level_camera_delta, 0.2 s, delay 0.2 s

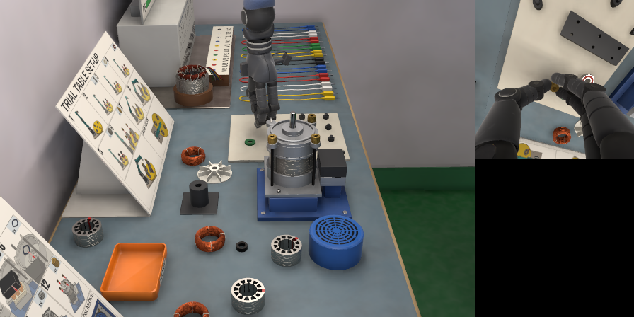R 42 669 1270, 2 100 -4, 36 -4 -93, 2, tips 0 -17 175, 15 3 175, -15 13 178. Base. Camera 727, -2 53 85, 100 3 0

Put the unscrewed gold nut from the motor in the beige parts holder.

R500528505501506500498t500508497i500499500m500490496 B500500500
